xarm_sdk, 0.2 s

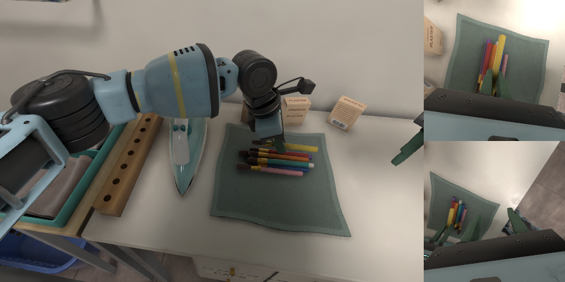R 420 -285 1011, 0 0 -100, -79 -62 0, 56. L 546 -106 899, 0 -47 -88, -100 0 0, 11. Base. Head 9 49. Camera 201 12 1282, 65 10 -75, 15 -99 0
right.set_servo_cartesian([420.3, -285.3, 1011.1, -179.9, 0.0, -51.7])
right.set_gripper_position(434)
left.set_servo_cartesian([545.7, -105.6, 899.3, 179.7, -27.8, -90.0])
left.set_gripper_position(84)
base.move(0.0, 0.0, 0.0)
head.move(8.7, 48.6)

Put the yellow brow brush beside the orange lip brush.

right.set_servo_cartesian([420.2, -285.3, 1011.1, -179.9, 0.0, -51.7])
left.set_servo_cartesian([545.7, -105.6, 886.3, 179.7, -27.8, -89.9])
left.set_gripper_position(53)
head.move(8.9, 48.6)
